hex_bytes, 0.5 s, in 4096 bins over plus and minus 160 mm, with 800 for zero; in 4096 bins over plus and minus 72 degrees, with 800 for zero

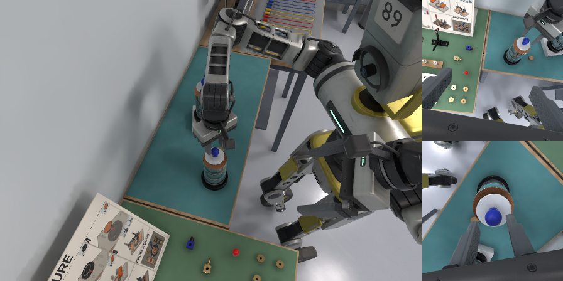R 8 650 400, 0 100 -1, -81 0 -58, 38. L 181 442 198, -56 80 21, 35 0 94, 110. Base. Camera 867, 0 84 54, 100 1 0

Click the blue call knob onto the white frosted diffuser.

8274036C07FC8028014E5800800800800800800000800800800
